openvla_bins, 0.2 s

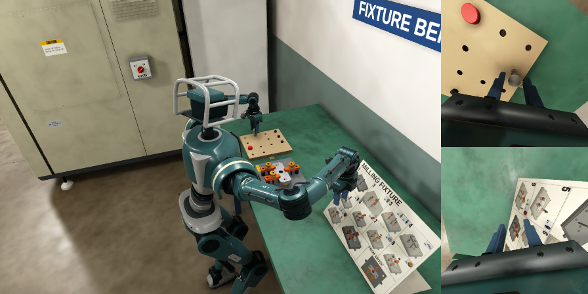R 466 202 1202, 11 81 57, 80 -41 43, 38. L 210 -106 1891, 11 81 57, -43 -48 77, 38. Base. Camera 1085, -11 -81 -57

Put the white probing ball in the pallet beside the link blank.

128 128 128 128 128 128 88 128 128 128 128 127 127 89 128 128 128
